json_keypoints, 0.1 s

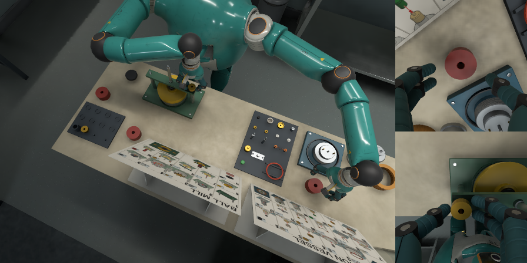R 335 68 147, -1 -1 -100, 4 -100 1, 30, tips 0 -24 146, 12 23 147, -12 23 147. L 480 660 66, 0 0 -100, -59 -81 0, 73, tips 0 45 145, 12 -45 146, -12 -45 146. Base. Camera 756 271 917, -31 -13 -94, -39 92 0
{"right": {"points": [336.0, 68.6, 266.8, 333.9, 92.8, 146.7, 335.8, 42.7, 147.0], "thumb": [0.0, -24.1, 145.7], "index": [11.5, 23.0, 146.8], "middle": [-11.5, 23.2, 146.6]}, "left": {"points": [479.7, 660.0, 185.7, 452.1, 622.3, 65.7, 506.9, 697.5, 65.6], "thumb": [0.0, 45.4, 145.2], "index": [11.5, -44.8, 146.3], "middle": [-11.5, -44.7, 146.3]}, "base": [0.0, 0.0, 0.000]}

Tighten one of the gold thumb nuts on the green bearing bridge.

{"right": {"points": [335.7, 68.8, 266.8, 327.2, 91.7, 146.7, 342.5, 43.8, 147.0], "thumb": [0.0, -23.7, 145.7], "index": [11.5, 22.3, 146.7], "middle": [-11.5, 23.3, 146.5]}, "left": {"points": [479.7, 659.9, 185.7, 451.9, 622.0, 65.7, 507.1, 697.7, 65.6], "thumb": [0.0, 45.2, 145.2], "index": [11.5, -45.1, 146.3], "middle": [-11.5, -45.0, 146.3]}, "base": [0.0, -0.1, 0.000]}
